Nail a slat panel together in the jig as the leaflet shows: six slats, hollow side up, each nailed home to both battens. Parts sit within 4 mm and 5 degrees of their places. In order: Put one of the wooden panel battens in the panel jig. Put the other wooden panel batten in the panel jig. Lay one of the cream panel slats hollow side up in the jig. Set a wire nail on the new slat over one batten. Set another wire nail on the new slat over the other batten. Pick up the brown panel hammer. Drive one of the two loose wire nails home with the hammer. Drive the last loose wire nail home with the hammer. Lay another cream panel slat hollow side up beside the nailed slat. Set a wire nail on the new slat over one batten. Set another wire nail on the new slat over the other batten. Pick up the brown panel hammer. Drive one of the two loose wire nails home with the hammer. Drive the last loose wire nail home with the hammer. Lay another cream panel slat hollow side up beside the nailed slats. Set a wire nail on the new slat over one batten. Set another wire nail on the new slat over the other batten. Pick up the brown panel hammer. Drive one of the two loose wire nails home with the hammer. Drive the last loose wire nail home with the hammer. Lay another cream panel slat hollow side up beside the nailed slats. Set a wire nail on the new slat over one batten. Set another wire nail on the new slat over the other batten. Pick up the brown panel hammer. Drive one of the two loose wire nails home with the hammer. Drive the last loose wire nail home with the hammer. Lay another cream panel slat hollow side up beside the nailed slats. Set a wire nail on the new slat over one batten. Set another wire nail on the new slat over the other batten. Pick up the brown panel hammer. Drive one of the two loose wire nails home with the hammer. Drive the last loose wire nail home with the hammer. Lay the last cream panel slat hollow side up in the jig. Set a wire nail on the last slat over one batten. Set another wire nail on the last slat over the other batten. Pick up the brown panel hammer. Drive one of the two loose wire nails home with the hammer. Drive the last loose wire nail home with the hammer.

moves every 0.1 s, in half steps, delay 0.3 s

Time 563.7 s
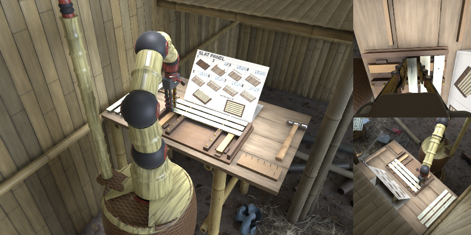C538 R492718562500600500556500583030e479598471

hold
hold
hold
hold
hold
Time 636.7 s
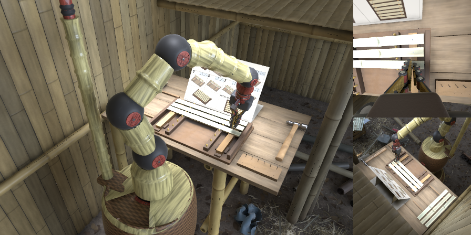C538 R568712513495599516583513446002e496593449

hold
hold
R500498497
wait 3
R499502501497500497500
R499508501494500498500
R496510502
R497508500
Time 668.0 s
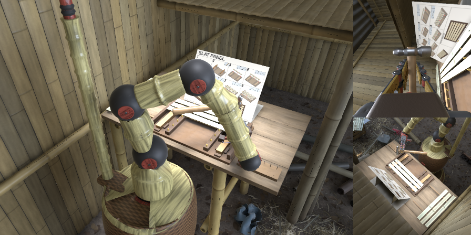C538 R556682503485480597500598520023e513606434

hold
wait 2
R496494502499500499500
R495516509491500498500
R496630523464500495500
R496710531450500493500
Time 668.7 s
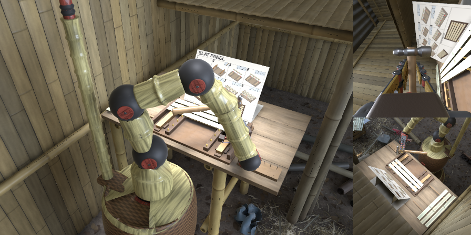C538 R556682503485480597500598520023e513606434

R498552506489500501500
R500358479530502505500
R494448489503502500500
R488630516468500493500
R499544507496498502500e523528504
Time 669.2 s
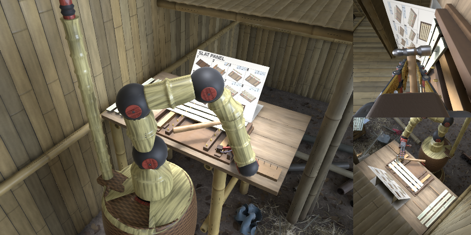C538 R556708508484501599504600500024e520612436

R506362481533500508500
R496448489504500501500
R487628515470500492500
R498540506497500500500
R505360483532500507500
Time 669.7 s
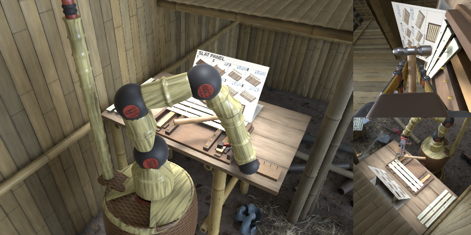C538 R557694506485492599500600508023e515608435

R496448489503500500500
R488626514468500493500
R498540506497500500500e514526505
R503358481533500505500
R496446489504500501500
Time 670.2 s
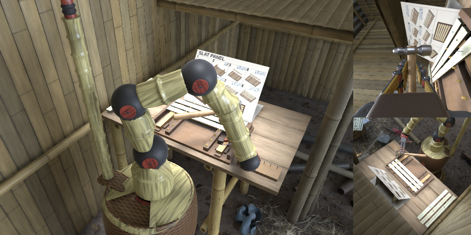C538 R555694505485495599503600505023e515607435

R488624514468500493500
R498540506497500500500
R503358481532500507500
R496446489503500500500
R488626514468498493500
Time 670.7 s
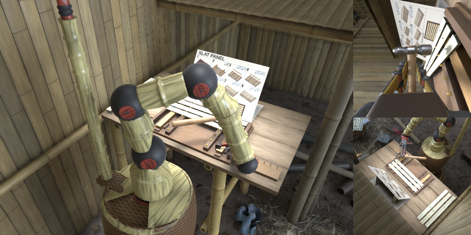C538 R554700506485498599503600502023e519612436

R498542506497500500500
R505358483533500505500e454462492
R496446489503500500500
R487626512468500493500
R498542506496500502500
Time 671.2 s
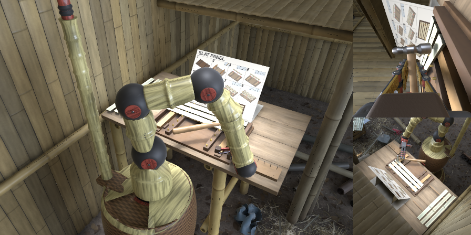C538 R554709507484501599504600500024e521613436

R505360483533500505500
R498448490504500498500
R488628514468500493500
R496542504496500502500
R503360481533500505500e454462492
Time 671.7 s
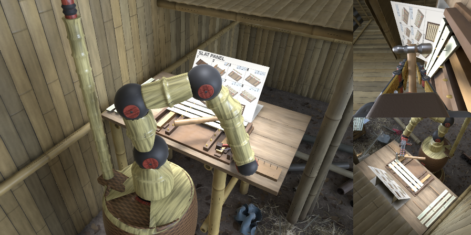C538 R556695506485492599501600509023e515608435

R496448489503500500500
R487628515468498493500
R498542506496500502500
R505360483533500505500
R496448489503500500500
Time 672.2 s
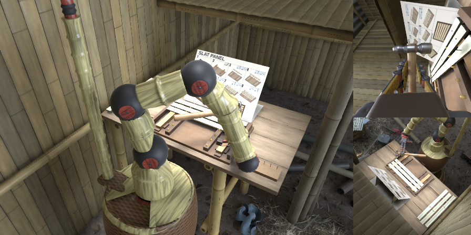C538 R555692505485490598502599510023e514607435

R487626512468500493500
R498538506497500500500
R504336480537500506500e445456489
R497314470536498505500
R486412482520498499500
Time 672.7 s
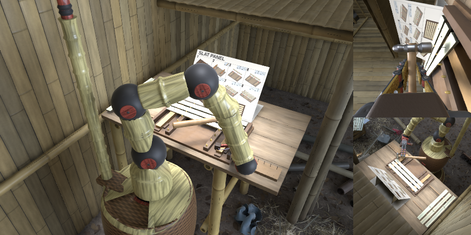C538 R553707507485501599503600499023e520612436

R497482497
hold
hold
R496494496
hold
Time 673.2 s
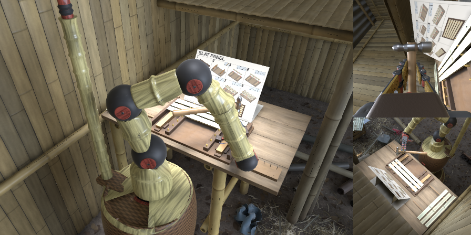C538 R554684504485482597500598518023e512606434

hold
hold
hold
hold
R493492502497500500500
R490512505490500499500
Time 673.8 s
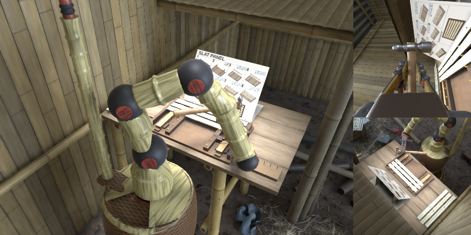C538 R554684503485482597500598518023e512606434

R491626519466500494500
R495708527450502490500
R499552507489502498500
R499358480529500504500
R494448489504500501500
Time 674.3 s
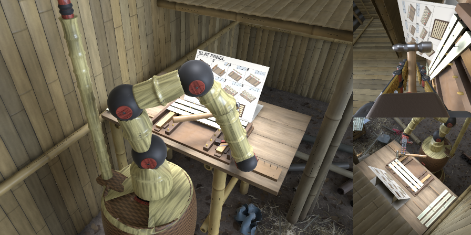C538 R553701506484499599503600502023e513607435

R488630514470500495500
R499544507499500501500
R503362484533500505500e455468490
R496450489504500501500
R487626512468498493500
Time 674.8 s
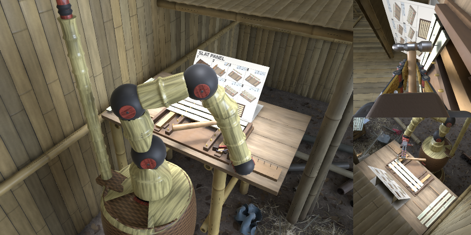C538 R552710507485505599504600496024e517610436

R498540506497500500500
R506360484533500505500
R498448490503500500500
R487626512470498492500
R495540506497500500500
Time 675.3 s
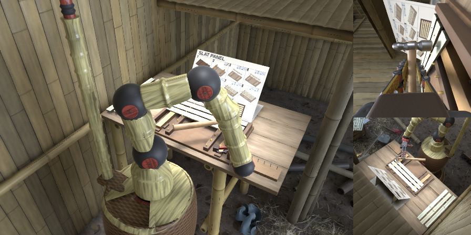C538 R553701507486497599501600503023e518612436

R503358484533500505500
R498446490503500500500
R488626511468500493500
R496540504497500500500e514528502
R502358483533500505500
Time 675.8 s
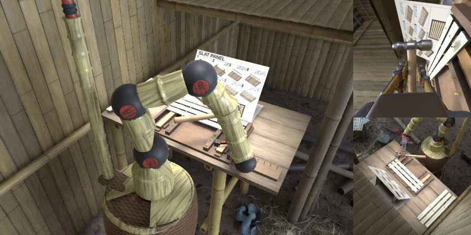C538 R553692505485493599501600507022e514607435

R498446490503500500500
R487626512468500493500
R498540506497500500500
R505358483531500504500
R499446489503500500500
